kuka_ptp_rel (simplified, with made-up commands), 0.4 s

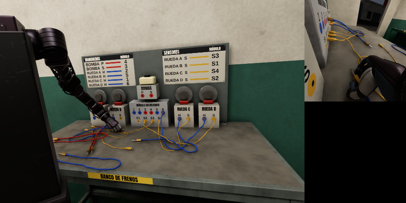R joints 62 3 133 48 23 48 -14, 371 -447 2, 12 -47 -88, -98 -20 -3, 17, tips 14 18 91, 14 60 92, 6 37 63, -8 33 55, -18 33 50. Torso joints 884. Base. Camera -688 -199 423, 88 -41 -22, -44 -90 -7

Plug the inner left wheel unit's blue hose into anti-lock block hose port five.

PTP_REL {A1 -0.19, A2 0.97, A3 0.18, A4 -2.77, A5 0.90, A6 2.98, A7 2.18}
GRIP(9.3)
SET_thumb({thumb_x 0.3, thumb_y 7.5, thumb_z -2.3})
SET_index({index_x 0.9, index_y -7.1, index_z -2.0})
SET_middle({middle_x 0.0, middle_y 0.0, middle_z -1.0})
SET_ring({ring_x 0.0, ring_y 0.5, ring_z -1.0})
